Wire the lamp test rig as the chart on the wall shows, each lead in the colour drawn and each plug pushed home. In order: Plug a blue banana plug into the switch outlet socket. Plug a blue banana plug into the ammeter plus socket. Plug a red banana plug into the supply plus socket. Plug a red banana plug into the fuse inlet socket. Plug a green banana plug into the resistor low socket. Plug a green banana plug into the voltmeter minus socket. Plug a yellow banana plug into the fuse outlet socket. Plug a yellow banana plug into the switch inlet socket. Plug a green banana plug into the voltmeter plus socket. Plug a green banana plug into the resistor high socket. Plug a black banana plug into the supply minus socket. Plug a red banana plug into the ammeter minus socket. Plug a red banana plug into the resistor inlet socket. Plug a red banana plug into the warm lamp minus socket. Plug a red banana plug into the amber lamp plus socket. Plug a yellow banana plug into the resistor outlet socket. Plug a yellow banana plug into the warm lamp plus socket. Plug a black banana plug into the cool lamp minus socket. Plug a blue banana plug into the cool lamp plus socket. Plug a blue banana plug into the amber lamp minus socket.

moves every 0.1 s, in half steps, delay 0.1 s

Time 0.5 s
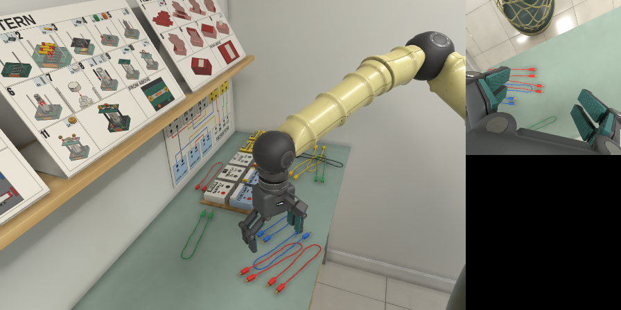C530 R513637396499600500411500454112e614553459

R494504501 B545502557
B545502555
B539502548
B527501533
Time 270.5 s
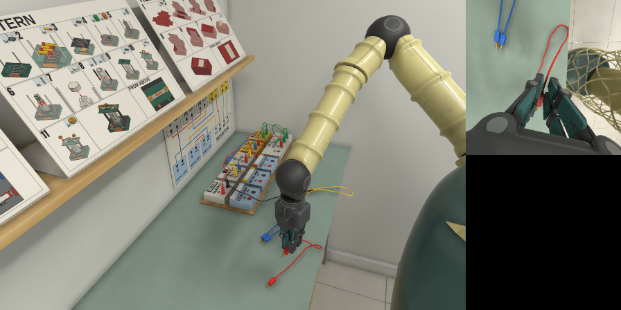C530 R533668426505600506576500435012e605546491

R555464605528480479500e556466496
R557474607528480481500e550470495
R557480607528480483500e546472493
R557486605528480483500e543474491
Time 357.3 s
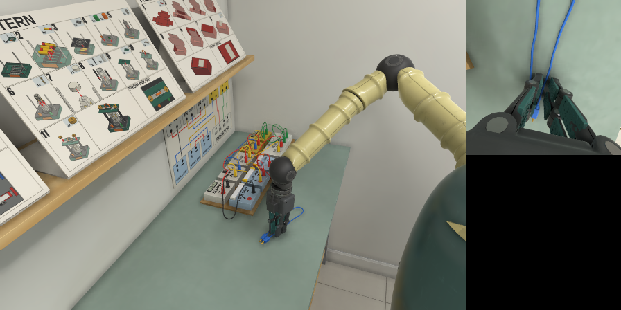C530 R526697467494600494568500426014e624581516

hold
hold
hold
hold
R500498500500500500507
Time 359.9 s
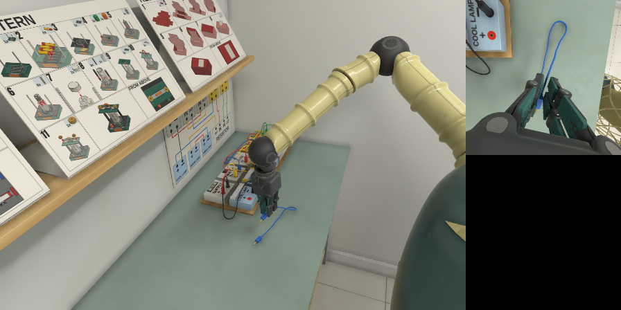C530 R518672468510598514579500439011e613565506

R475444545543468473500
R475454545544468475500
R475462547546468479500e439456432
R475472545548468483500e441464436
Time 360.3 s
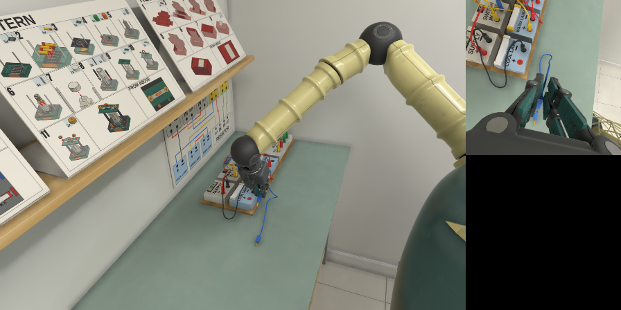C530 R512660479521583551593500462011e596549488

R474480543549468485500e443468436
R476488541549468487500e445474437
R478492541549466491500e448482441
R482500538550466495500e448488445
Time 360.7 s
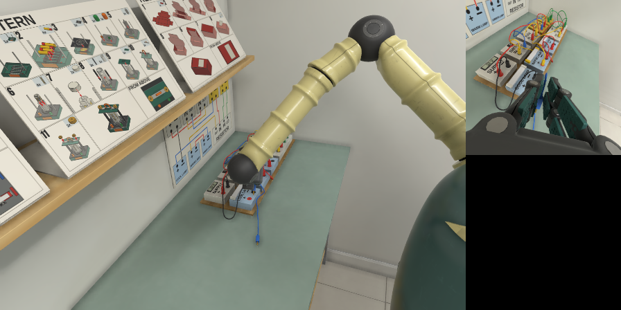C530 R507656488514561578598500482011e587545478

R486508536550468497500e446498447
R489518533550468499500e440512450
R491528529546470501500e437524458
R494542523539474504500e437540470
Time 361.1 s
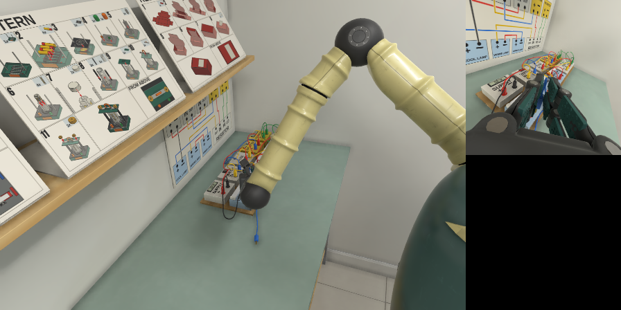C530 R505659496494528596600500506011e576544467

R498554518529480505500e442552482
R501558512518486502500e453554493
R503554506510492501500e464548500
R502542502e476538503
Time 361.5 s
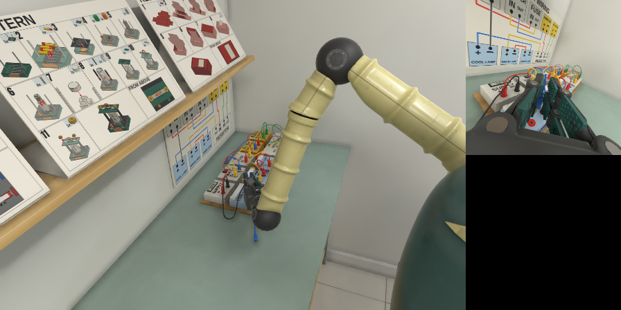C530 R504670499481510598598500519011e564554463

R502530500e486526503
Re492514503
R500504500
hold
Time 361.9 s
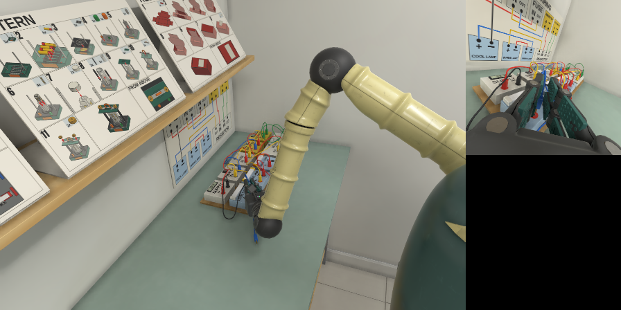C530 R504675499480509598598500520011e560560463

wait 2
R500502498
R498504496
R498506498
R498504498
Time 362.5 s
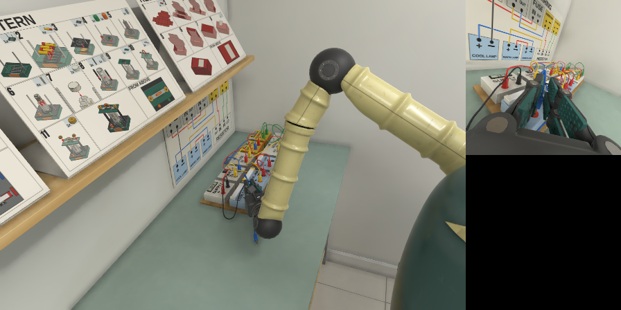C530 R504676499480509598598500520011e560561463

R500504498
R500504498
R500504500
R500504500
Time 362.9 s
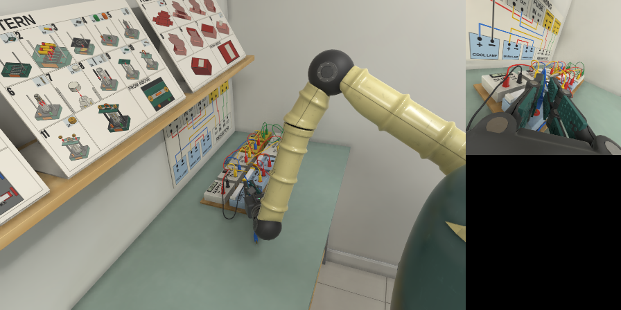C530 R504677499480509598598500520011e559561463

R500506500
R500510500
R500512500
R500512500
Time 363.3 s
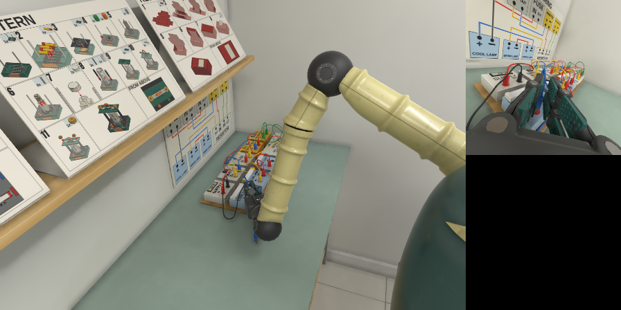C530 R504678499480509598598500520011e558563463

R500512500e497512506
R500514500e497514508
R500516502e496512504
R500514502e498510504
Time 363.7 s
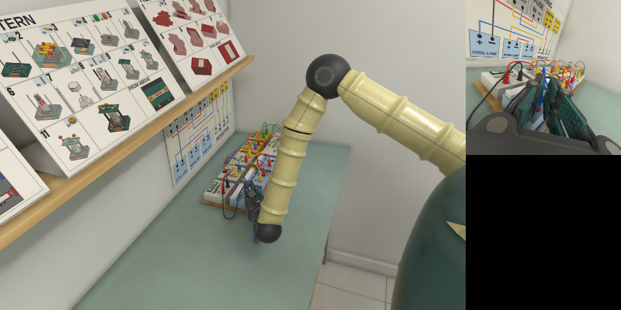C530 R504680499480508598598500520011e557564463

R500500500500500500500
hold
hold
hold
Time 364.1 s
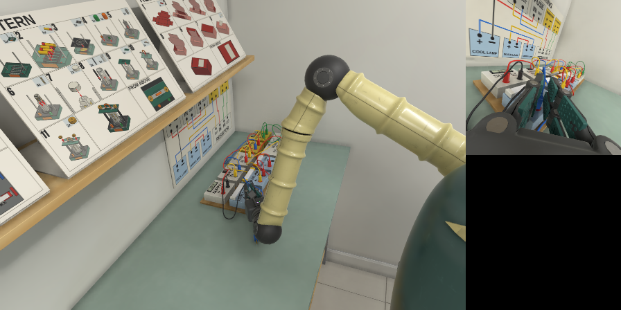C530 R504680499480508598598500520011e557565463

hold
hold
R500500502498500500514
R500500502498500500511
hold
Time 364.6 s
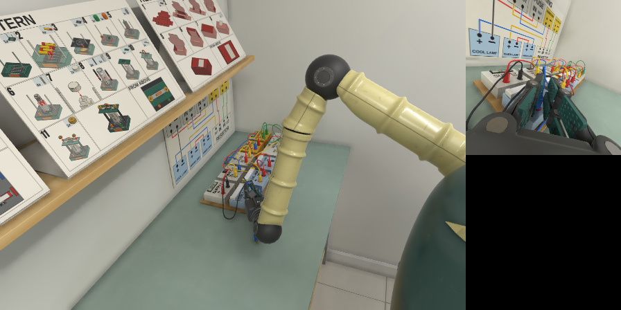C530 R504680499480509598598500520021e557564463

hold
hold
R502498496
R503498490
R504494477
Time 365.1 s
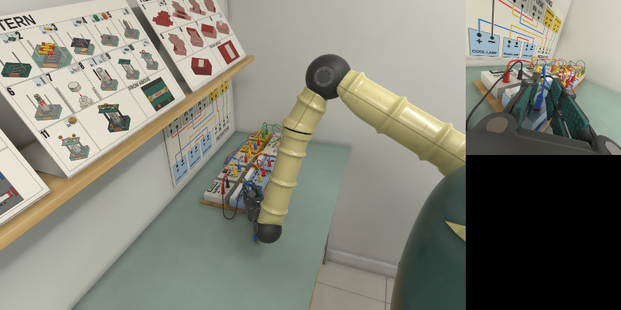C530 R504680499480509598598500520022e557564463

R506486465
R507480455e499484486
R509478451496500498500e505480489
R509474453488500497500e519464494
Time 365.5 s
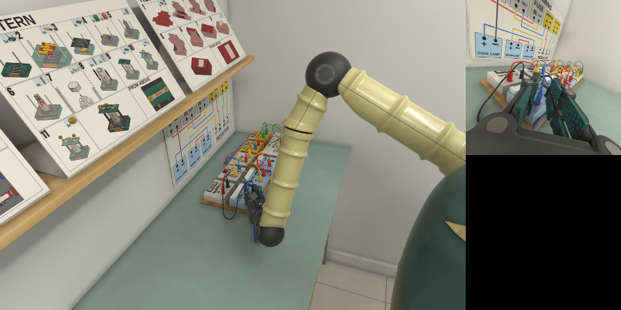C530 R506677492480509598598500520022e557562461

R507462455481502496505e537450504
R508452461469504493500e565434521
R509446469459504492500e591426539
R507444471453504493500e604434549
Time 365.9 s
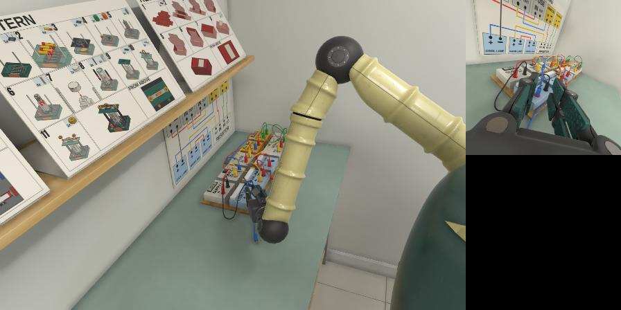C530 R507670482482524595598500519027e565551462

R503450470449504491500e604448555
R496470464449504491500e588474557
R494494458447504492503e569502559
R494516458447504492500e555524565
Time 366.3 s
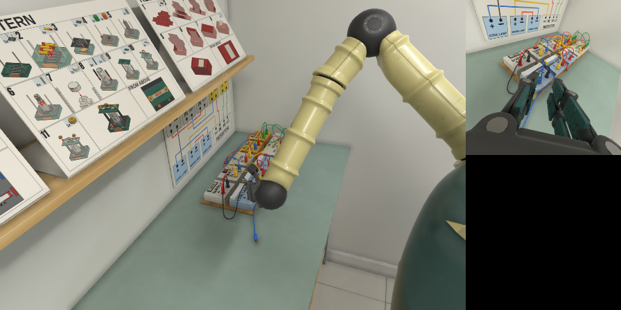C530 R508660473488561578599500516027e589541476

R496530464447504494500e546540570
R495542474447504494500e542556574
R494548485447504494503e538570576
R495554492447504494500e541582580
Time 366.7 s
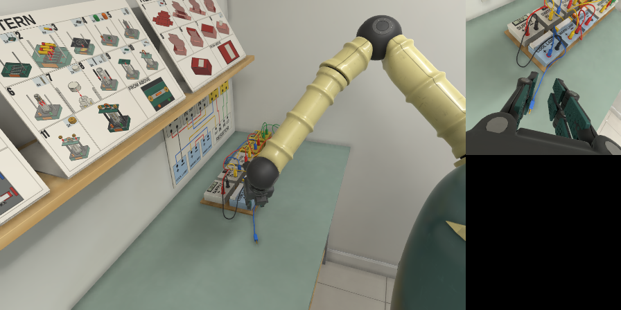C530 R507666466493585553599500513030e596548487

R496558500447504496500
R498560504449504495500
R500558504453502497503
R500556504462502498500e530588551
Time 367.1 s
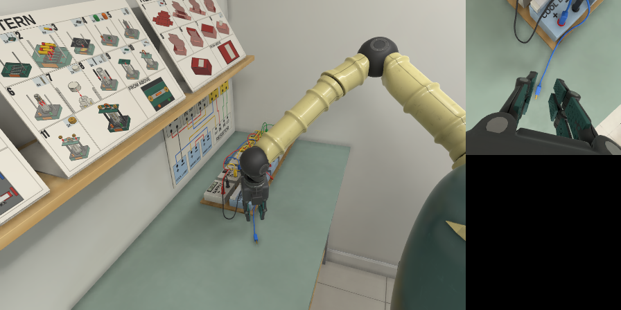C530 R507678465499598517599499510033e603566502

R500552504472502499500e520576538
R500544502484502500500e508550521
R500532502e501528510
R500516500498500500500e498514504
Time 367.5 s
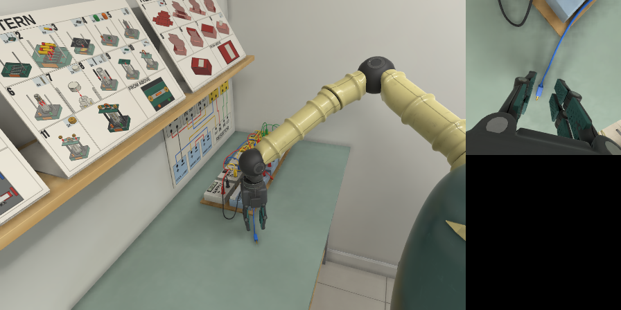C530 R507689466501600496600500509036e607581510

hold
hold
hold
R500500498500500500486
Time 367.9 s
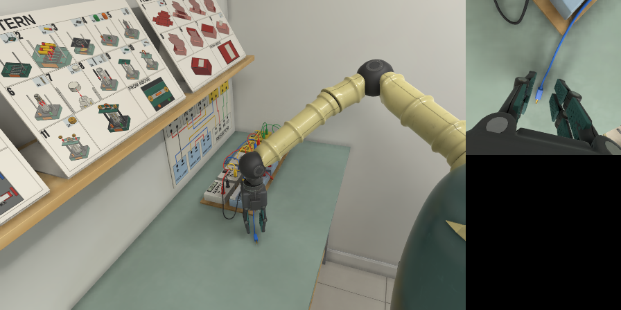C530 R507691466501600495600500509036e607583511

R498504498
R496508498500498500500
R498510498
R500510500
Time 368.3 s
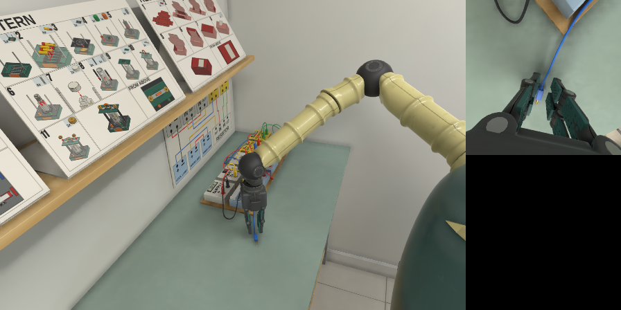C530 R506692466501600495600500509022e607583511

R500510500
R498510500
R498510500
R500510498
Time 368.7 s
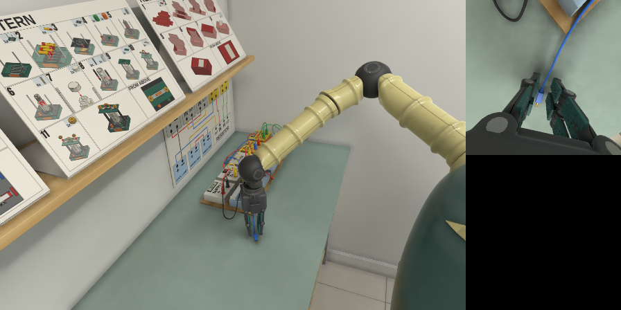C530 R506694466501600495600500510022e606584511

R500510498
R500512498
R500512500
R500512500
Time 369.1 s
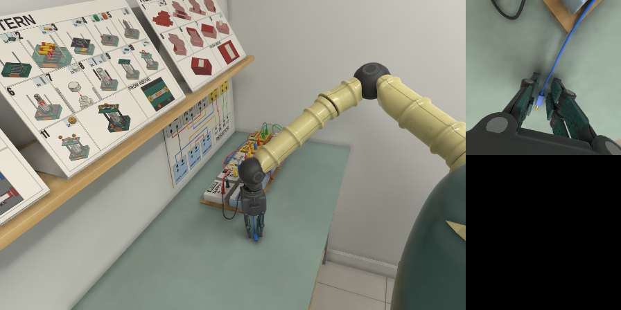C530 R506697466501600495600500510022e605585511

R500500500
hold
hold
hold
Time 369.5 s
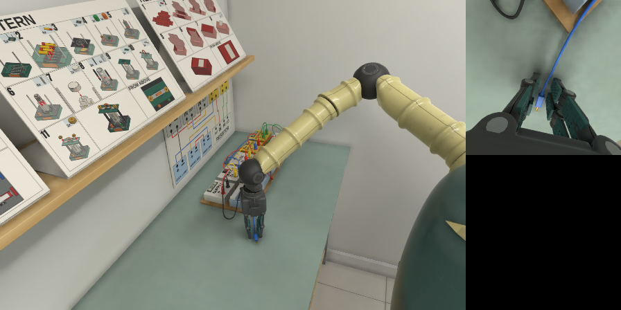C530 R506697466501600495600500510022e605585511

hold
hold
R500500500500500500478
hold
hold
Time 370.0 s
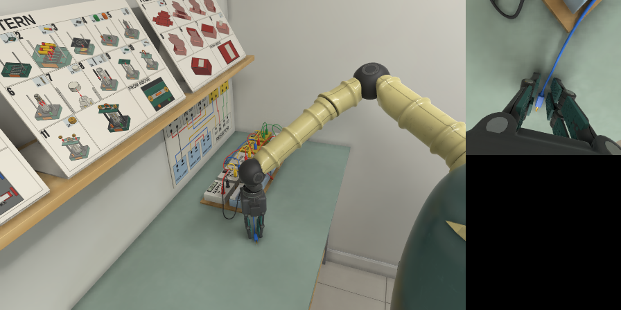C530 R506697466501600495600500510019e605585511

hold
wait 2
R498482500
R498462500500498500500
R499438508504496500500e516468496
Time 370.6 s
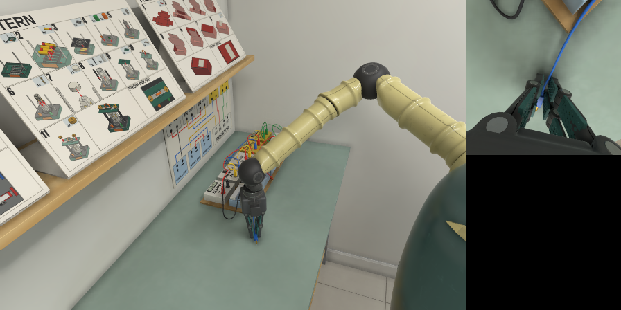C530 R506696466501600495600500510011e605584511

R500422518508492501500e521458494
R502416534514484503500e527448491
R503420550521476504500e529444489
R504432560527468505500e531446489
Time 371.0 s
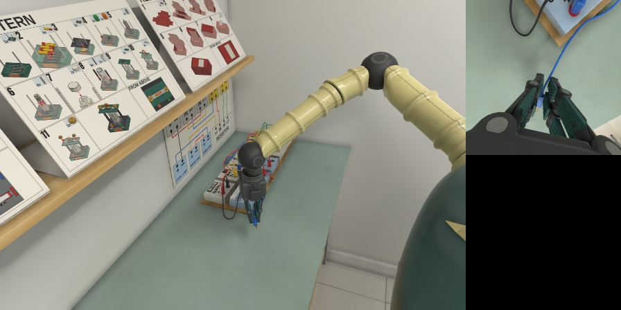C530 R506680470499600501599501517011e610575509

R505446568533462509500e535454490
R506456572534460513500e546462497
R508462572532460515500e555472502
R508470572532460519500e565482509
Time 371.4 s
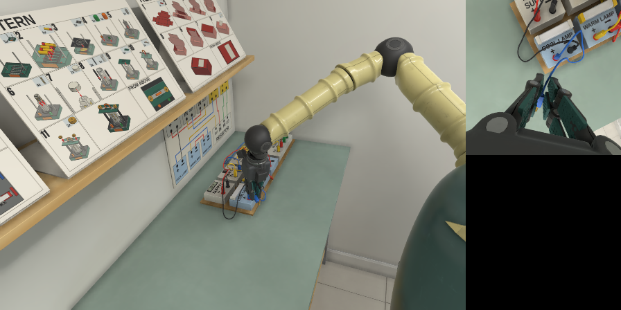C530 R507667485489597522590500543011e619565508

R510476571530460521500e576494514
R514480573529460523500e591506521
R518486575527460525500e601522526
R522488574523458528500e613536526
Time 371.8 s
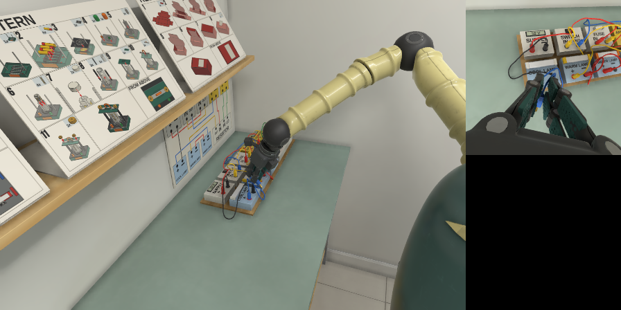C530 R510661503463585537570500571011e640565512

R524490574521458530500e624550527
R524488576519460532500e623560523
R526488578517460532500e622568517
R530492577514458535500
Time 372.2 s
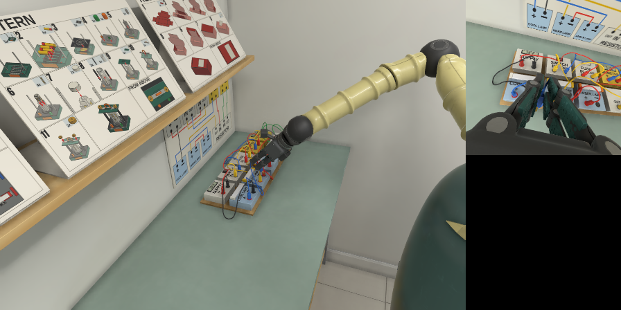C530 R515658520435568533545500589011e666576517

R534496579512458537500
R536500579508460535500
R534504577506462534500
R532506577503464532500e520500496
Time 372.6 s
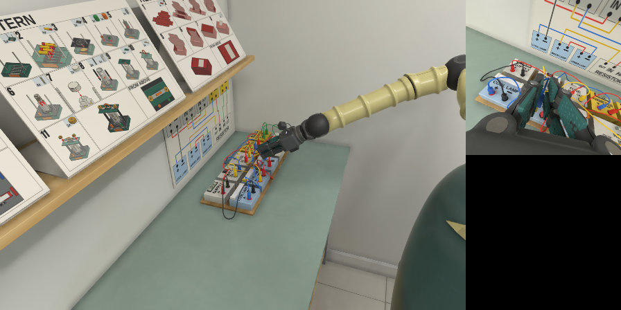C530 R522657537412546514516500599011e684586517

R534508575501466532500e492496501
R532512579499466532500e479512508
R533520585497464532500e464544520
R533532585495466529500
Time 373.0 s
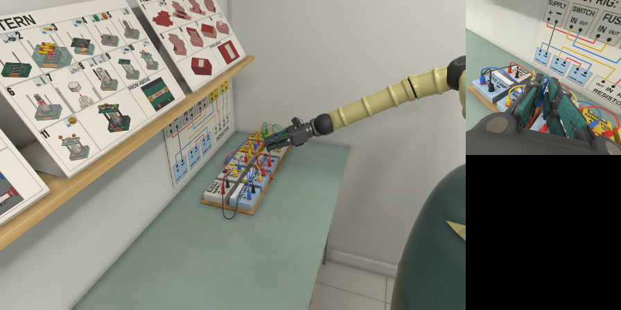C530 R528659552404527493493500600011e682586517

R526546574495472525500
R518554556494478519500
R510556533495488513500
R503550514499496506500
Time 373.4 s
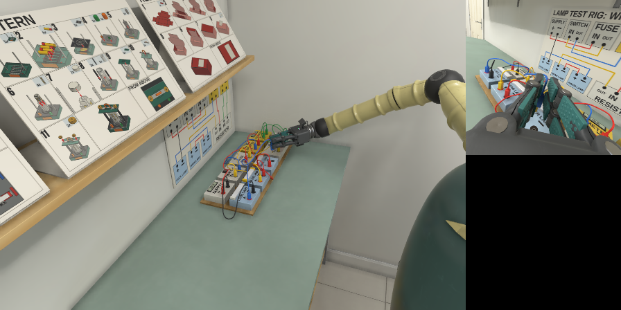C530 R535668568405508470470500595011e670599522

R502538500
R500524496500500500500
hold
hold
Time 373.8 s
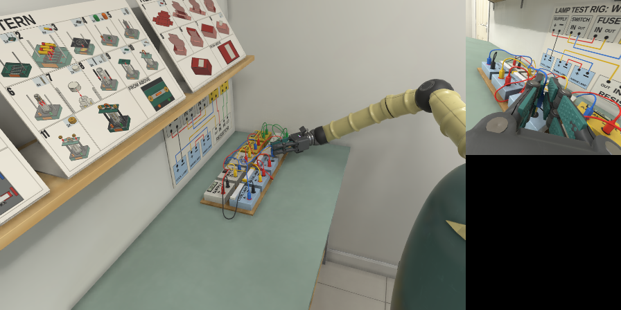C530 R535676570405505468468500595011e666606524

hold
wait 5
R500500498
R500504496
R498506496
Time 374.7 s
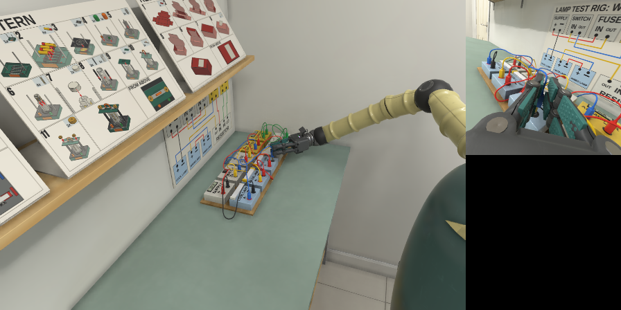C530 R535677570405505468468500595011e666606524

R498506498
R500504498
R500502498
R500502498
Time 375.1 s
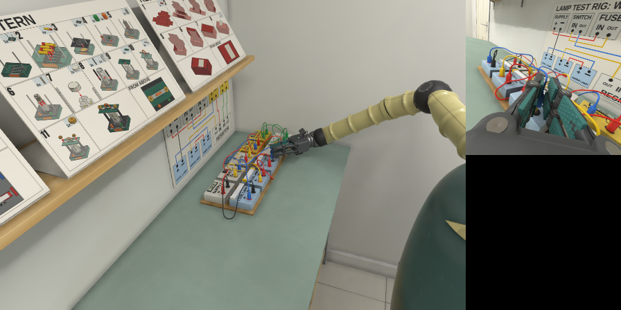C530 R535678569405505468468500595011e666607524

R500504500
R500504500
R500506498
R500508498
